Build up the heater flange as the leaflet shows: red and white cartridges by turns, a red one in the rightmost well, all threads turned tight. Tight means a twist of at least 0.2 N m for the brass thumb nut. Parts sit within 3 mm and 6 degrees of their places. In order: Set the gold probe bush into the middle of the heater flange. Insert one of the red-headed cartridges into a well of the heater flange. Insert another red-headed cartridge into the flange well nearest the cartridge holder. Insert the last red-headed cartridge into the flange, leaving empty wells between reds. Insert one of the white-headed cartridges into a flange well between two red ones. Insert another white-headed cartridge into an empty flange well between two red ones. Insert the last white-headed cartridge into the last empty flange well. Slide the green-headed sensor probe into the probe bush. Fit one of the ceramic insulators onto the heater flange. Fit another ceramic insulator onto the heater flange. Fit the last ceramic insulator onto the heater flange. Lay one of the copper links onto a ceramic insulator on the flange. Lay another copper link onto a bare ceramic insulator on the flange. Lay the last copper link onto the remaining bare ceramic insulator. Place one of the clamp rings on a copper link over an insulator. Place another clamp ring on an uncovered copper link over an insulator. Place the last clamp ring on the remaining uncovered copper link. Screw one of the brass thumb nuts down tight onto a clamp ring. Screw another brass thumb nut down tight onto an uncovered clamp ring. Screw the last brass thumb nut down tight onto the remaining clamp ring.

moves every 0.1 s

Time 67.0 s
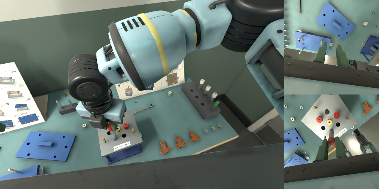C550 R475598297501600500598499482019e546520312 L392592292500600500594500534026e355538224 E493550

hold
hold
R500509500
R500517500
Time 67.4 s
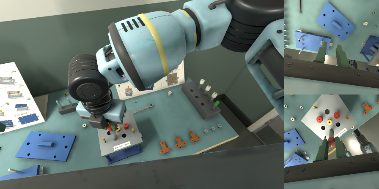C550 R475598297501600500598499482019e546521312 L392592292500600500594500534026e355538224 E493550

R501524499
R501528499
R501531499499500500500e495515502
R501531500e494515501
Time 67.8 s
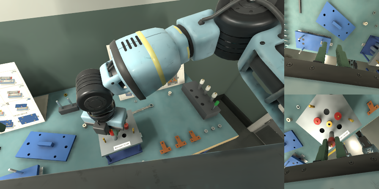C550 R475607297501600500598499482019e545526313 L392592292500600500594500534026e355538224 E493550

R501530500
R501530499
R500527499
R500522499
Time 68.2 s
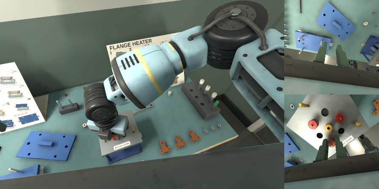C550 R475619297501600500598499482019e543532314 L392592292500600500594500534026e355538224 E493550

R500515500
hold
hold
hold
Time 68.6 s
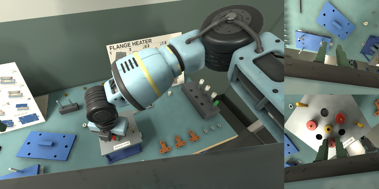C550 R475620298501600500598499482019e542533314 L392592292500600500594500534026e355538225 E493550

R501505500
R501501500
R500500500
R500498500
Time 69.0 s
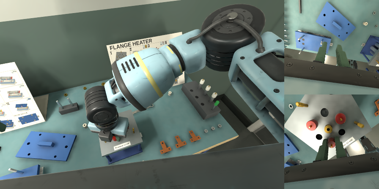C550 R475620297501600500598499482019e543533314 L392592292500600500594500534026e355538224 E493550

hold
hold
R500498500500500500515
hold
